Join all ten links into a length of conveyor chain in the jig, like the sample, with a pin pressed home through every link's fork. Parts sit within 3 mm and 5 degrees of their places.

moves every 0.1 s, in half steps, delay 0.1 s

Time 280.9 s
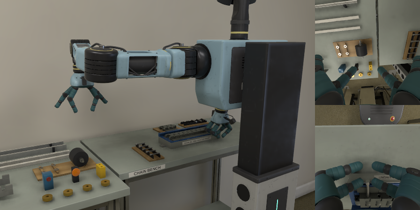C513 R571621593493599510415500447015t519484609i519515609m481515609r481484609e643552618 L429570531500600500590500543112t519592615i519409615m481468631r481531632e461523462

hold
hold
R500500500t500505500i500495500m500495500r500505500
hold
Rt500505500i500495500m500495500r500505500
Rt500505500i500495500m500495500r500505500
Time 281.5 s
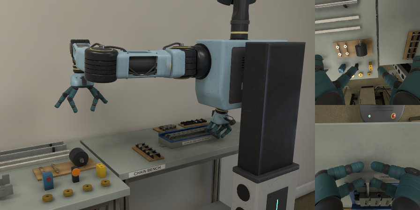C513 R571621594492599512415500447008t519488609i519512609m481512609r481487609e643552618 L429570531500600500590500543112t519592615i519409615m481468631r481531632e461523462

Rt500505500i500495500m500500499r500500499
Rt500505500i500495500m500500499r500499500
Rt500500499i500499499m500498498r500502498
Rt500501498i500498497m500495497r500505497
Ri500498497m500494497r500506497
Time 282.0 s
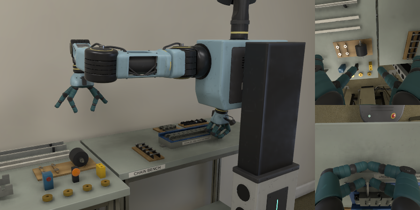C513 R571621594492599512415500447000t519494610i519507610m481511609r481488609e643552618 L429570531500600500590500543112t519592615i519409615m481468631r481531632e461523462

hold
R503498499498500499500t500501499
R503496499495500497500
R503492499489500494500
R503490499484500491500
